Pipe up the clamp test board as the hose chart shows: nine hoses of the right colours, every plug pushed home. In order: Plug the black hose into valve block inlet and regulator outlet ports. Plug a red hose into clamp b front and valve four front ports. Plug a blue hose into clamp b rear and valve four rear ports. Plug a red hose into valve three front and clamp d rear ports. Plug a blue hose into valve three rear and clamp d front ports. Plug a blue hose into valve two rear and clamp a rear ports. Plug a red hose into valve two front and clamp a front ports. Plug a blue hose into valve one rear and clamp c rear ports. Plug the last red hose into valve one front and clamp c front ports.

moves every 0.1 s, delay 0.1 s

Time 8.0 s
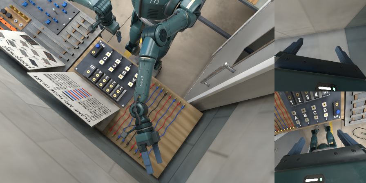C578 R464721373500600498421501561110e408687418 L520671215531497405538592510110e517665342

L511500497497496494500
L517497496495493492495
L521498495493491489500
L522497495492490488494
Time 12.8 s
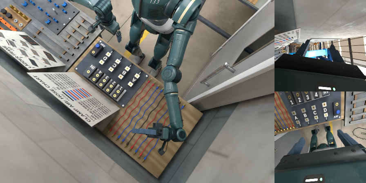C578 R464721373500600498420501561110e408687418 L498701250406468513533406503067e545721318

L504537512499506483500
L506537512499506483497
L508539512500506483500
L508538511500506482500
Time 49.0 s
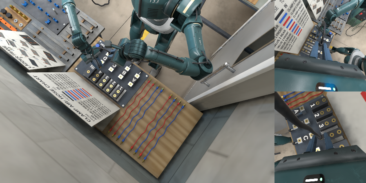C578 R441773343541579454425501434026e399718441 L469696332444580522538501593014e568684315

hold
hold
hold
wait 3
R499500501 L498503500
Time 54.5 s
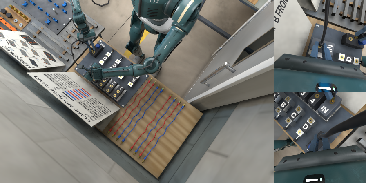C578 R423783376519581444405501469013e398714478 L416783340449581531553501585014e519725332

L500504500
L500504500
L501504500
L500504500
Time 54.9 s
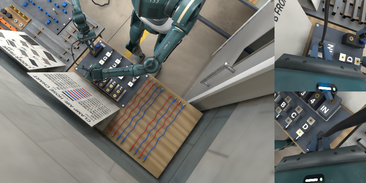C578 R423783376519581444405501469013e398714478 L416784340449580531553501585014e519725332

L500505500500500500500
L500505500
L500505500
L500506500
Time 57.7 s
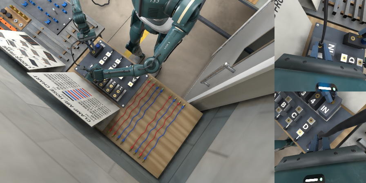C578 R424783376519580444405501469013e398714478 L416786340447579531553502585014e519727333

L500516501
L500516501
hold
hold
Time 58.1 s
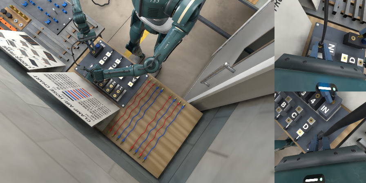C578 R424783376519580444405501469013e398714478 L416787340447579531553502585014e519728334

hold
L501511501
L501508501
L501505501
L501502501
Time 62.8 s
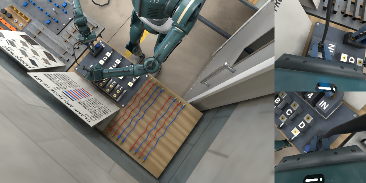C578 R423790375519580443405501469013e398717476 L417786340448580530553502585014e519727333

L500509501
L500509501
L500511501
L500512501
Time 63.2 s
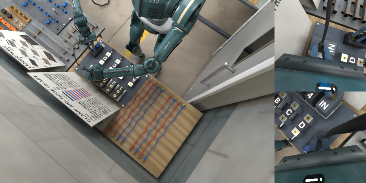C578 R423790375519580443405501469013e398717476 L417787340448580530553502585014e519728333

L500513501
hold
R499501499 L499501500500500499500
hold
hold
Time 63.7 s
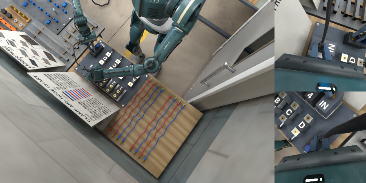C578 R423790375519580443405501469013e398717476 L417787340448580530553502585014e519728333

R499501500
hold
hold
L500500500
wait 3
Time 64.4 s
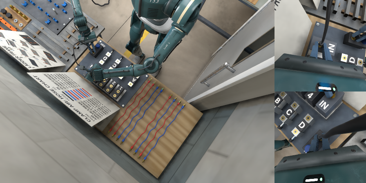C578 R423790375519580444405501469012e398717476 L416787340449580530553502585014e519728333

R499501500500500501515 L499500500500500500514
R499501500500500501511 L500500500500500500510
hold
hold
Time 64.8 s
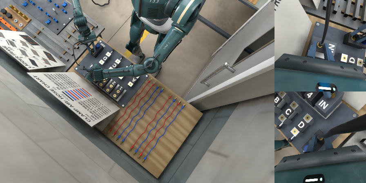C578 R423790375519580444405500469024e398717476 L416787340449580530553502585024e519728333

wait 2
R500499500 L503498498
R500498501 L508494496499500499500
R499497502 L515486491499498498500
R499497504 L520479487499497498500
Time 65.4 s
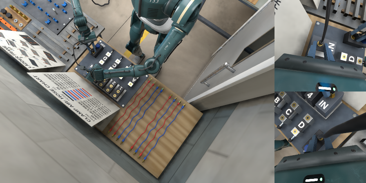C578 R423790376519580444405500469023e398717476 L418786339449581530553502585024e520727332

R498496505 L525471484498494496500
R498495506 L529465484497490494500
R498494506 L530463488497488492500e525466478
R499495506 L530464491497487492500
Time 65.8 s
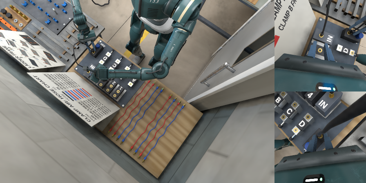C578 R422788378519580444405500469023e398715479 L429774333451584523544502590024e531719323

R499495505 L531465491497487491500
R499494505 L532467490497487491500
R499494505 L531475490498487490500
R498494505500500499504 L530484491500488488500
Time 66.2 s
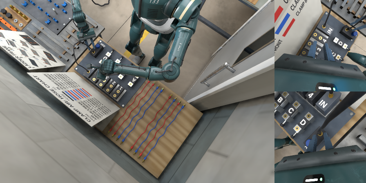C578 R422786380519580444405500469023e399715482 L443759329458590510526502596024e541705317

R499494505 L528493492501488487500
R500494506 L526501493502489487500e505488499
R500493506e502492507 L526503493502489487500
R500492505499500500500 L527502494502489487500e504493499
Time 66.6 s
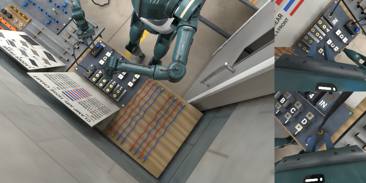C578 R421783383519580443405501469027e400712485 L457755326475597505507497600024e545697315

R500493504 L527501495502489487500
R500494504 L527502496502489487500
R500492503 L526501495502489487500
R500492504500500500505 L527503497502489487500
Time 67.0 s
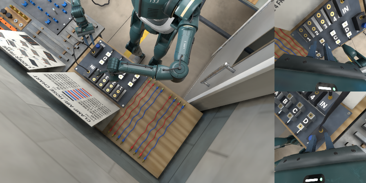C578 R421780384519580443405501469027e400711487 L467755324491599505492494599024e547696315

R500492503 L527504497502489487500
R500493502 L527504497502489487500
R500493502499500500500 L527503495502488487500
R500493503 L527503496502488487500e506496499
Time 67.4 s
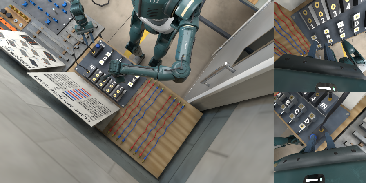C578 R421777385519580443405501469032e401709489 L479757324508599508474494596024e549696315

R501493503 L527502496502489488500
R501493503 L527502496502489487500
R500493503 L527504496503489487500
R500493503500500500504 L526506498504490487500
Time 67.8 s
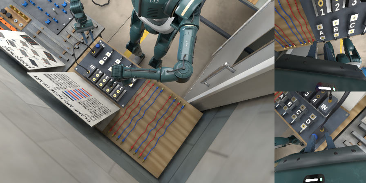C578 R421773387519579442405500469032e402707491 L491757322525596515457497590024e552695314

R501493503 L526511501505490488500
R501492503499500499500 L525517504506490488500
R500492502 L524522506508490489500
R500493502 L524525508509491489500
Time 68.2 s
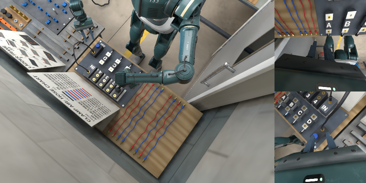C578 R421770388519579442405501469036e402706493 L502762323538589527444499583024e554698314

R501494502 L524526508509491489500
R501494503 L523525507509491489500e504516500
R501492504e503497505 L523525507510491489500
R500491504499500500505 L521525506510491490500
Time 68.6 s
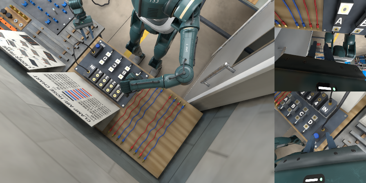C578 R422767389520579441405501469036e403706495 L512772327546577544432499574024e557706314

R500491503 L521527507509491490500
R501493503 L520531507508492491503
R500492503 L515533506506494494500
R500494503 L509534505503497496497
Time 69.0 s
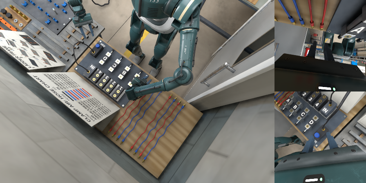C578 R422764391520578441405500469041e404704498 L521784330550562561423499564026e557714315

R500496502 L504526503
R500497501 L501517501
R500499500500500499503 L501508500
hold
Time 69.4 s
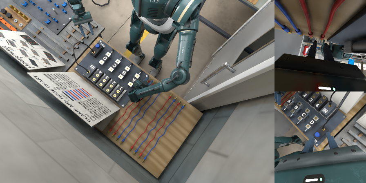C578 R422762391520578441405500469041e405703499 L524795332550559564421500562023e556721317

R500500500500500500495
hold
hold
hold
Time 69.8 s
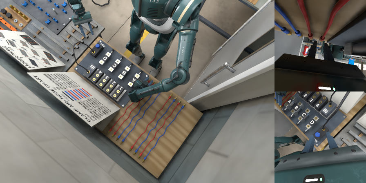C578 R422761391520578441405501469039e405703499 L524795332550559564421500562023e556722317

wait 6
L500501500
L500503500
L499505500
R499501500 L499506500
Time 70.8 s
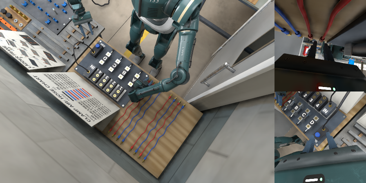C578 R422761391520578441405501469039e405703499 L524796332550559563421500562023e555722317

L499506500
R500500500 L500506500
L500506500
L501505500500499500500
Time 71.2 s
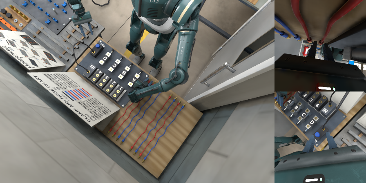C578 R422762391520578441405501469039e405703499 L524799332550559563421500562023e554724317

L500503500
L500502500
hold
hold
L500501500500500500477
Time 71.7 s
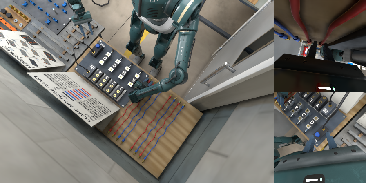C578 R422761392520578441405501469039e405703499 L524800332550559564421500561023e554725318

hold
hold
hold
hold
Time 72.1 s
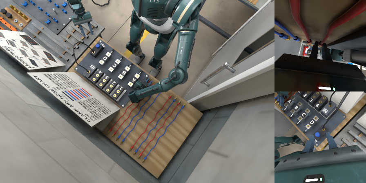C578 R422762392520578441405501469039e405703499 L524800332550559564421500561014e554725318

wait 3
L500499500
R501500500 L499496499
R502499500 L498491498499500501500
R502498499 L498486497
R502496498 L497483494499500501500
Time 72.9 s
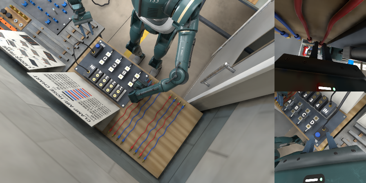C578 R422761391520578441405501469039e405703499 L523797331549560563421500561014e554724317

R502494497 L495480492498500502500
R503493496 L493477490497500503500
R503493496 L492473488496500503500e504480494
R504492496 L490469486495500504500
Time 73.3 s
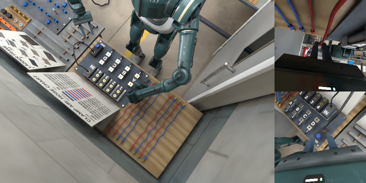C578 R423758390520578441405501469039e404703498 L521787327547564561421500561014e557716315

R504492496 L488466484494501505500
R504491495 L486463483493500506500
R505491495e497497495 L485463482492500506500
R505491494 L483464480492500507500
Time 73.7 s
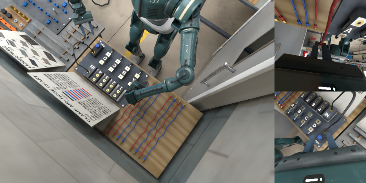C578 R425755388520578441405501469039e404704496 L516774321542573554421500561014e559709314

R505492493 L482465478491500507500
R505493492 L482466477490500508500
R505493492500500500504 L483465478490500508500
R506493492 L483464479490500508500
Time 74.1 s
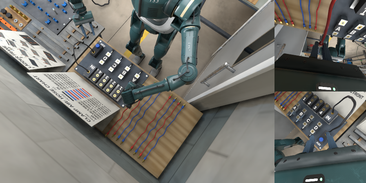C578 R427752385520578441405501469039e402704493 L509759311534584543421500562014e559700313

R506495492 L482464480491500507500e495478502
R506496491 L482462480491500507500
R506497491500500500504 L483462481491500507500
R507497490499500500504 L484460482491500507500
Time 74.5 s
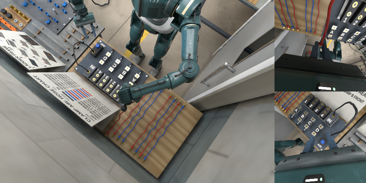C578 R430750382520578441405501469043e400705489 L501743302525592531421500562014e557691314

R507497490 L485458482491500507500
R506498490500500500497e495499487 L487458484491501507500e494478506
R505499490 L489458486492501507500
R505498490 L491458489492501507500
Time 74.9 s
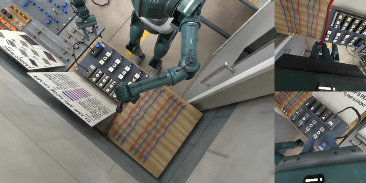C578 R433749378520578440405501469040e398705483 L496726295515597519422500562014e555682316

R506498490 L492459492491502507500
R506498490 L494460496490502508500
R506499489 L497462499491503508500e511481505
R506499489 L500464501491504508500
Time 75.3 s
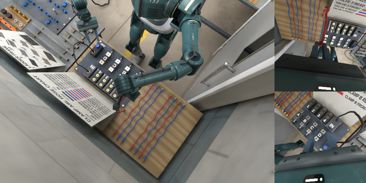C578 R435748373520578440405501469040e397706478 L493709292505600505423500564014e555675318

R507500490500500500504 L501465504491505509500
R507500490 L502467507491506510500
R506499489 L503470511491507510500
R506498489500500500497 L504475514492508509500
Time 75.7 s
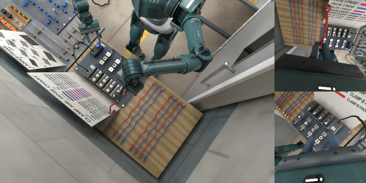C578 R438748369520578441405501469044e396706471 L493694294491599491429500570014e562669320

R505498490 L504479517493509509500e523494504
R505499490 L503482520494510509500
R506498489 L502482523494511509500
R506498490 L500485524495512508500
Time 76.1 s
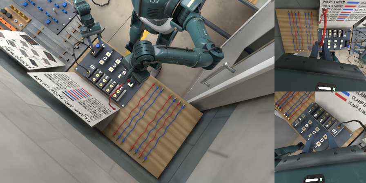C578 R440747364520578441405501469041e395707465 L494685301477596483439499579014e572666322

R506499490 L498488524496512508500
R506499491500500500504 L497490526496513508500
R506498490 L495491527497514507500
R505498490 L495493528497514507500
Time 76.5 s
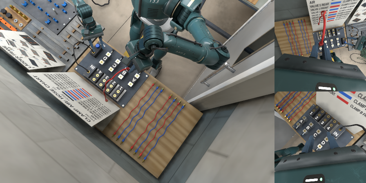C578 R443747360520578441405501469046e395708459 L493680312463591482455499589014e578667322

R506499489500500500497 L494495530498514507500
R506500490 L494496528498514507500
R505499491 L494496525498513506500
R505499491 L495497522498512505500e504500500
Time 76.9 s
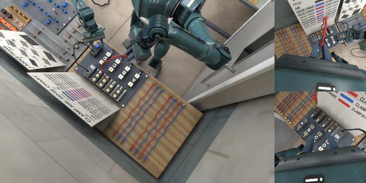C578 R446746356520578441405501469042e395708453 L490678323451586487474500597014e580669322

R505499492 L496497520498510505500
R504499493 L496497518499509504500
R503500494500500500504 L496498515499508503500
R502499495 L497499512499506503500
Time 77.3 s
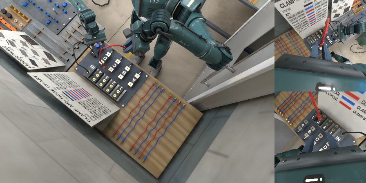C578 R448746353520578441405501469042e396708449 L487677332444582493489501599014e582669322

R501500497 L498500509500505503500
R501500498500500500497 L499499506500503502500
L499499504500502501500
hold
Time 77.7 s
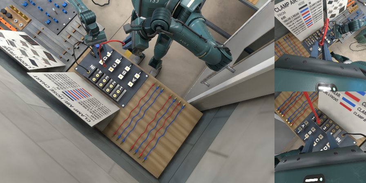C578 R448746351520578441405501469043e396708447 L486677335441581495495502600014e582670322

hold
hold
L500500500
hold
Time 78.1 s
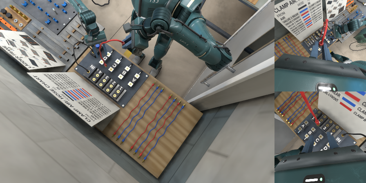C578 R448746351520578441405501469043e396708447 L486676335441580496495502600014e582670321

hold
hold
hold
hold
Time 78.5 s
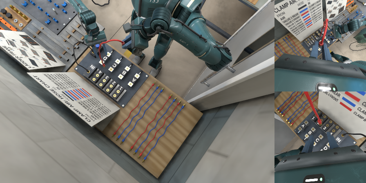C578 R448746351520578441405501469043e396708447 L486677335441580496495502600014e582670321

hold
hold
hold
hold
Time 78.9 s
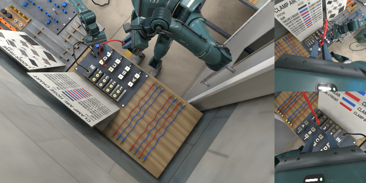C578 R448746351520578441405501469043e396708447 L486677335441580496495502600014e582670321

hold
hold
hold
hold
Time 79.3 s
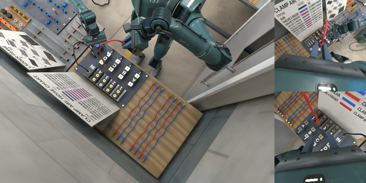C578 R448746351520578441405501469043e396708447 L486677335441580496495502600014e582670321

hold
hold
R501501498500500500503
R501503495500500500494
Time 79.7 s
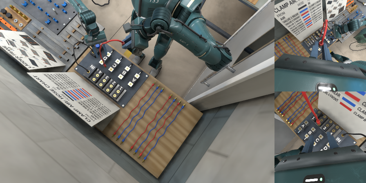C578 R448746351520578441405501469043e396708447 L486677335441580496495502600014e582670321

R502507490
R504510485501500499490
R506511481502500499500
R506511478502500500497
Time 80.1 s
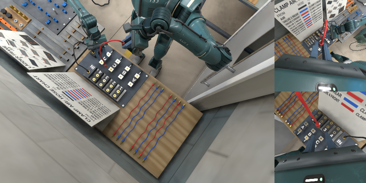C578 R450749346521579442405502469032e397709443 L486677335441580496495502600014e582670321

R506507479
R506503481
R505500486e504497487
R503500492
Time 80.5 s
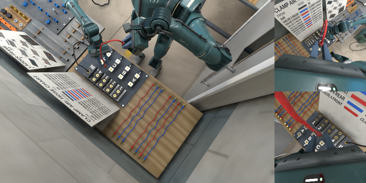C578 R453752338520579443405502469029e400711433 L486677335441580496495502600014e582670322

R501499496
R500500499500500500503
L500500500
R500500500500500500495
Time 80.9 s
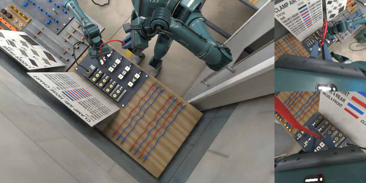C578 R453751336520579443405502469032e401710431 L486677335441580496495502600014e582670321

hold
hold
hold
hold
R501501501
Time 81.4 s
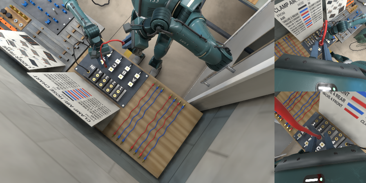C578 R453752336520579443405502469027e401710431 L486677335441580496495502600014e582670321

R502503501500500500494
R502503500
R502502500
hold
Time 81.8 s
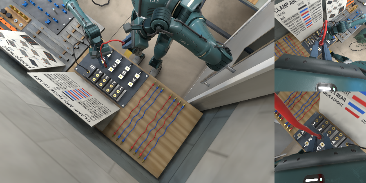C578 R454752336520579443405502469021e401711431 L486677335441580496495502600014e582670321

R500501500
R500500500500500500478
R500500500
hold
